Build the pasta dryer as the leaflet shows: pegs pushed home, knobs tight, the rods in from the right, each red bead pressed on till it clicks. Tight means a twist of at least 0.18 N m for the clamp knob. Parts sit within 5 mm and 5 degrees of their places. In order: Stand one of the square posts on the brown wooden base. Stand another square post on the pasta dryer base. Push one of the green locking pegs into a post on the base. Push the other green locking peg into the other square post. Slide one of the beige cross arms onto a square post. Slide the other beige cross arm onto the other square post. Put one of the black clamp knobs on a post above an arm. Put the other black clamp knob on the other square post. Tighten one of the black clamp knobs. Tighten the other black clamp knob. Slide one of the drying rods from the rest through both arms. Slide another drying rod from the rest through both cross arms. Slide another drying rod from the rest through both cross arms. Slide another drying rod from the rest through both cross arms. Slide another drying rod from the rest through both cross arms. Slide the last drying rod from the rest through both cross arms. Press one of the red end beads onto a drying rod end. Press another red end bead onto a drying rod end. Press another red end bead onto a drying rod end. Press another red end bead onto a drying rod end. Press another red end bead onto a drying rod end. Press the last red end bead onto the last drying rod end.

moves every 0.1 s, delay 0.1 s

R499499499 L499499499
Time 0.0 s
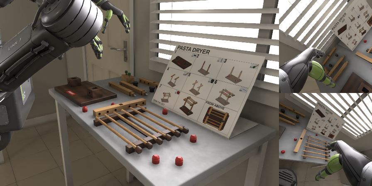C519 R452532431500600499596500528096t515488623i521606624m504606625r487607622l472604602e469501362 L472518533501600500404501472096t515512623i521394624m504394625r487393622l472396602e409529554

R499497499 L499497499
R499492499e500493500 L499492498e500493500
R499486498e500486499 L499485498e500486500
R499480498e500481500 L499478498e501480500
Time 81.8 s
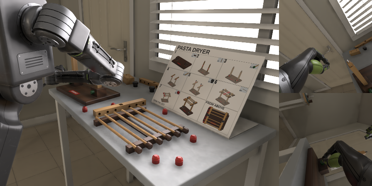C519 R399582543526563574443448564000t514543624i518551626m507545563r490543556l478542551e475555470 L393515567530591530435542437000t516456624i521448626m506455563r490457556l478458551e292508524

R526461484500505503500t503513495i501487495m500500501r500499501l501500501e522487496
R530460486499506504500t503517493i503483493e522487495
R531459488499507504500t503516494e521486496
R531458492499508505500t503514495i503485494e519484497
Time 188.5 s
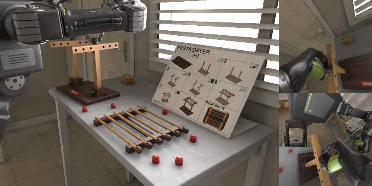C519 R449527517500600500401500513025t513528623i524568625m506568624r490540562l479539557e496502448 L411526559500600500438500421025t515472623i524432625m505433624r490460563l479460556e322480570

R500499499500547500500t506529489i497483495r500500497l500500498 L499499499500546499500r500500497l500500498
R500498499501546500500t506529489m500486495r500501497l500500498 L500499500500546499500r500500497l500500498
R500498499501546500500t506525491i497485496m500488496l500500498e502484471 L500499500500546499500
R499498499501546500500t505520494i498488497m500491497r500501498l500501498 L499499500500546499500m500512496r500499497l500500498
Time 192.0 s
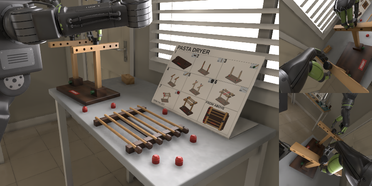C519 R449526517499600500419499558042t515518624i524576625m506576625r490540563l478540558e498499439 L411526559500600500409500459042t515482624i523425625m506425626r490460565l479461559e314486570

R499500498500454500500r500500502e493508536 L500499499500454500500
R499499498500454500500r500500502l501500501 L500498498500454500500
R499499499500454499500 L500498498500454501500e543472494
R499499499500464500500 L500499498500464501500
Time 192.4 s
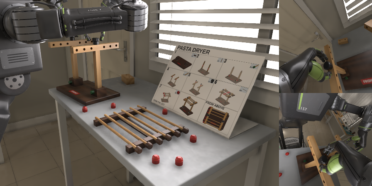C519 R449526517499600500400499493042t515518624i524576625m506576625r490540566l479539559e494502455 L411526559501600500455500410042t515482624i523425625m506425626r490460566l479461559e329475569

R499500499500482500500 L499499498500482501500
L499499498
R499499498
hold
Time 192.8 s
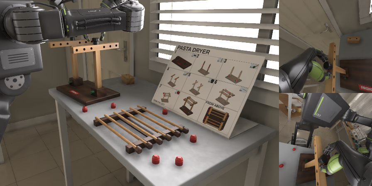C519 R448526517499600500403499477042t515518624i524576625m506576625r490540566l479539559e492502459 L411525559500600500470500405042t515482624i523425625m506425626r490460566l479461559e334473568

Rt500512500i500488500m500489500 Lt500489501i500512500m500512500
R500500500500502500500 L500500499500501500500
Rt500503500i499498500m500499500 Lt500490500i500506499m500506499
R500500499t501512497i499495498m500497498r500500499l500500499 L499500499t501494499i500503499m500503499
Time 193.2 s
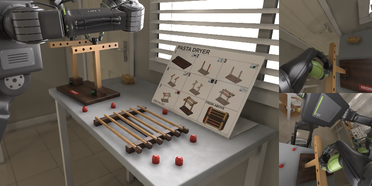C519 R448526517499600500402499478028t515525625i524568626m506568625r490540566l479539559e492502459 L411526559500600500469500405027t515476625i524433626m506433626r490460566l479461559e334473568

R500500498500510499500t503524492i498489496m500491496r500500497l500500497e504498490 L499500499500510500500t501484495i499508498m500507497r500500498l500500498
R499500499500528499500t504530489i498484495m500486495 L499500499500528500500t502476492i498514496m499513495r500500497l501500497
R499499499500541500500t504529489i498484495m500486495r500500497l501500497 L499499499500541500500t502475492i498514496r500500497
R499499498501545500500t504530489i498483495m500485495r500500497e511495460 L499499499500546499500i498515496m500513495r500500497l501499497e461525503
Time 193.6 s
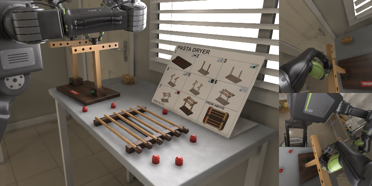C519 R449527517500600499401500514025t514528624i524568625m506568624r490540563l479540556e496502450 L411526559500600500438500422025t516474624i524433625m505434625r490460563l479461557e324478570

R500499498501546500500l501501498 L499499499500547499500r500500497
R500499499500547500500t504529489m499486495r500500497l500500498 L499499499500547499500t501476492i498514496m500511496r500500497l500500498
R500499500500546500500t505528489i497485495m499487495l500500498e502485472 L499499500500546499500t501477493i498513496r500500497l500500498
R500499499501546500500t505526490i497486496m499488495r500501497l500500498 L500500500500546499500t501478493i498512496m499510496l500500498
